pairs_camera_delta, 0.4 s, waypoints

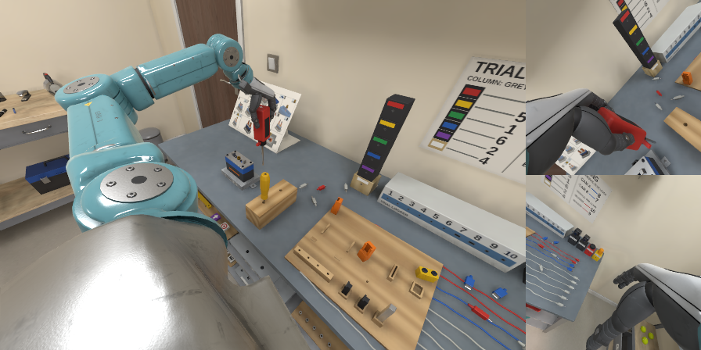R 501 343 -126, 0 76 65, 87 -32 37, 96, tips 15 -12 123, 21 106 124, 4 106 125. L -3 -173 640, -3 73 68, -79 40 -47, 33, tips 26 -21 124, 19 -71 126, 3 -67 125. Base. Head 61 40. Camera 584, 0 -76 -65

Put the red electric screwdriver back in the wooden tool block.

R: position x=+0 y=+0 z=+0 thumb thumb_x=+0 thumb_y=+0 thumb_z=+0 | L: position x=+19 y=+22 z=-14 rotation rx=+0.2 ry=+19.8 rz=+16.4 grip=-15 thumb thumb_x=-2 thumb_y=-38 thumb_z=-14 index index_x=+1 index_y=+26 index_z=-9 middle middle_x=+1 middle_y=+10 middle_z=-4
